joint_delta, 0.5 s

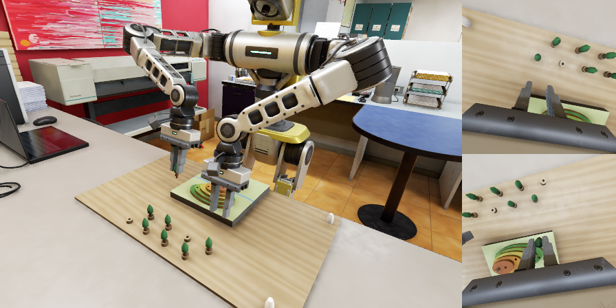R joints 95 25 -118 107 -106 63 -93, 429 -77 132, 20 0 -98, 1 -100 0, 15. L joints 94 25 -123 96 -103 55 -103, 470 113 94, 19 0 -98, 0 -100 0, 29. Torso joints 441. Base. Camera 894 417 496, -76 -50 -43, -56 82 4

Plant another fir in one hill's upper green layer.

R454459470599392520675493 L459472519337566479352503 T499
